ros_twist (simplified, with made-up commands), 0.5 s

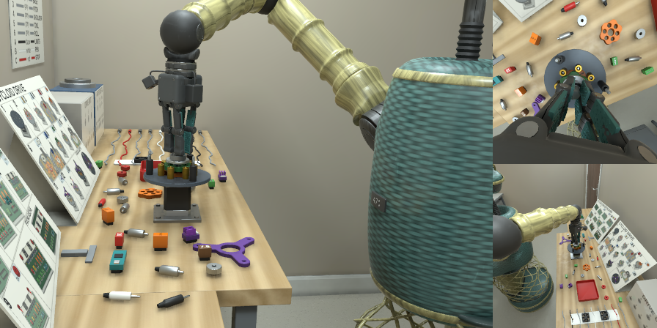R 586 -169 158, 1 0 -100, -73 -68 -1, 12. Camera 668 894 375, -21 -95 -23, -98 20 5

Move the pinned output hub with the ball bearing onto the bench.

twist: {linear: {x: -0.003, y: 0.002, z: 0.105}, angular: {x: 0.00, y: 0.00, z: 0.02}}
gripper: {position: 0.009}
